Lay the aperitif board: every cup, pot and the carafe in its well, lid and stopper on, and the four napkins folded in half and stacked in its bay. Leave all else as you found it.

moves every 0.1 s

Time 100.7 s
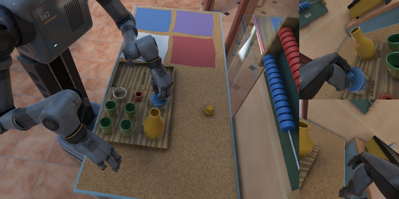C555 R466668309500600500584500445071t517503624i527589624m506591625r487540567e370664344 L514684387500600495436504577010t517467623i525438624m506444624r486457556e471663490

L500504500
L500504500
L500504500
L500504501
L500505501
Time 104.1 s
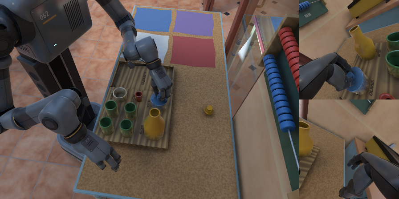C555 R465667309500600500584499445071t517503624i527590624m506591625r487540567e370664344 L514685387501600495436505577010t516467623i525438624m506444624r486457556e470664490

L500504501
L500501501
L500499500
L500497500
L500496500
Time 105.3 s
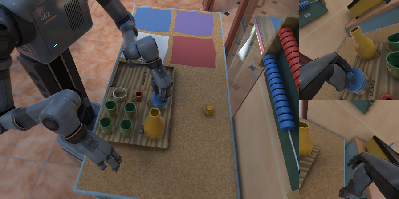C555 R466668309500600500584500445071t517503624i527590624m506591625r487540567e370664344 L514685386500600495436504577010t517467623i525438624m506444624r486457556e471664490

L499504500
L499503500
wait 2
Lt501492498i499506498m500501500
Lt500501500i500501500m500501500
Li500499500m500499500
Lt500501500i500499500m500498500
Lt500501500i500498500m500497500
Lt500503500i500497500m500497500
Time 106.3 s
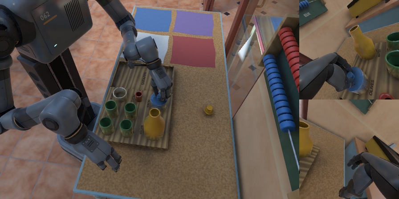C555 R466668309500600500584500445071t517503624i527590624m506591625r487540567e370664344 L514685387500600495436504577014t516469624i525436624m506441625r486457556e470664490

L500501500t500509500i501491500m500487500r500501504
Lt501516500i501486500m500482500r500501505
Lt501519499i501488500m500484500r500501505
Lt500517499i501494500m500492500r500501505
Lt500512499i500499500r500501505
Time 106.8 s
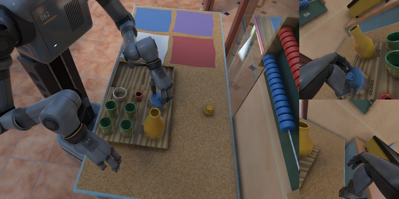C555 R466668309500600500584500445071t517503624i527590624m506591625r487540567e370664344 L514686386500600496436503577047t517485623i526421625m506423625r487459562e470664490

Lt500503500i500501500
Lt500495501
Lt500492501
hold
hold
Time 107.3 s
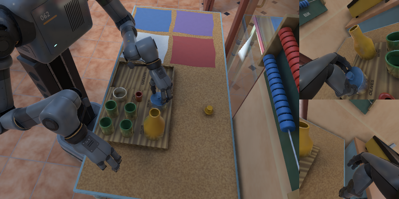C555 R466668309500600500584500445071t517503624i527590624m506591625r487540567e370664344 L514686387500600495436504577048t517486624i526422625m506422625r487459566e470664490

Lt500495500i500503500m500503500
L500498500t500489499i500506500m500506499r500500498
L500495500t501485498i499507499m500508498r500500497
L501490500t500502500i500497500m500497500r500500501
L501484500t500506500
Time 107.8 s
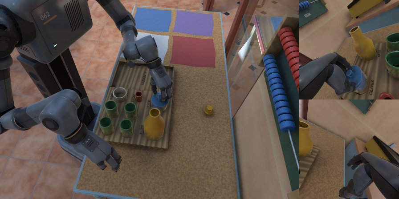C555 R466668309500600500584500445071t517503624i527590624m506591625r487540567e370664344 L514684387500600495436504577036t517480623i526426624m506428623r487459564e471664489

L504478499t500507500i500495500
L510474498500499500500t500503500i500498500
L521477497
L533488496501499500500t500499500
L541497496501499500500i500501500
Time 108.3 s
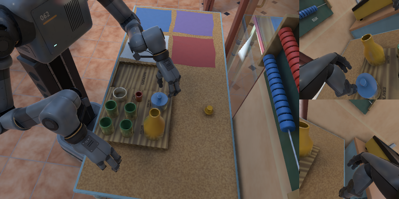C555 R465668309500600500584500445071t517503624i527590624m506591625r487540567e370664344 L520673386500600495435504576047t517486623i526421624m506422624r487459567e478661484

L544500495501498500500
L544502495501498500500
L544502495
L544502496500498500500
L544502496501498499500
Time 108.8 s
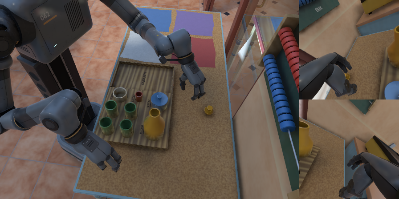C555 R466668309500600500584500445071t517503624i527590624m506591625r487540567e370664344 L547674383499600498433501574046t517485623i526422624m506422624r487459567e489655477

L544503496501498499500
L543504495
L538510496501499499500
L531517497501498499500
L522522498
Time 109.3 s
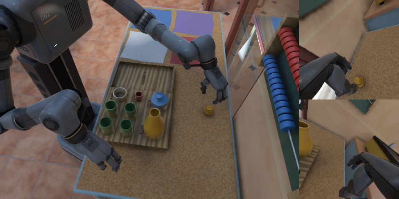C555 R466668309500600500584500445071t517503624i527590624m506591625r487540567e370664344 L568678380500600500430500572046t517485623i526422624m506422624r487459567e497648467

L512525499
L505523500
L502520501
L500514501
L499510500
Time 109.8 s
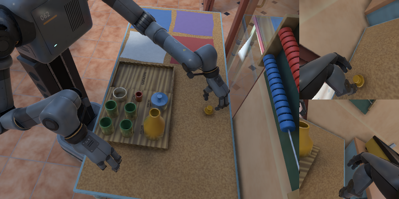C555 R466668309500600500584500445071t517503624i527589624m506591625r487540567e370664344 L572688380500600500430500572046t517485623i526422624m506422624r487459567e496649465

hold
L500502500
hold
hold
hold
L500502500
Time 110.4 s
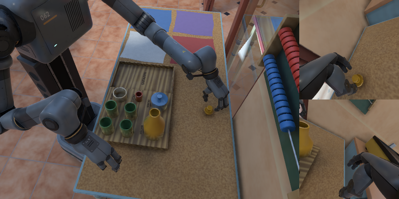C555 R466668309500600500584500445071t517503624i527590624m506591625r487540567e370664344 L572690380500600500430501572046t517485623i526422624m506422624r487459567e496650465

L500504500
L499507500
L499509500
L500511500
L500512500
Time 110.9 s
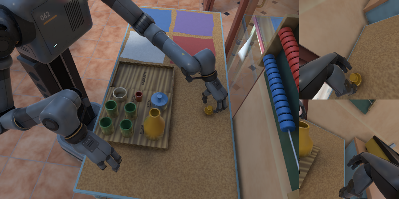C555 R466668309500600500584500445071t517503624i527590624m506591625r487540567e370664344 L572694380500600499430501572046t517485623i526422624m506422624r487459567e495650465

L500511500
L500508500
L500505500501501500500
L499503500
L500501499500500500500
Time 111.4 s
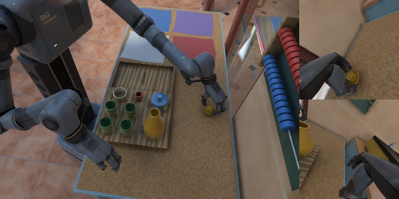C555 R466668309500600500584500445071t517503624i527590624m506591625r487540567e370664344 L572698380500600500431500572046t517485623i526422624m506422624r487459567e495651464

hold
L500500500
hold
Lt500497500i500502500m500502500
Lt500495500i500505500m500505500
hold
Lt500496500i500505500m500504500
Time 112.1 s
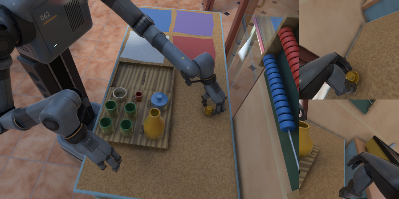C555 R466668309500600500584500445071t517503624i527589624m506591625r487540567e370664344 L572699380500600500430500572039t517481623i526426624m506425624r487459567e494651464

Lt500497500i500504500m500504500
Lt500497500i500504500m500504500
Lt500497500i500504500m500504500
Lt500496500i500504500m500504500
Li500504500m500504500
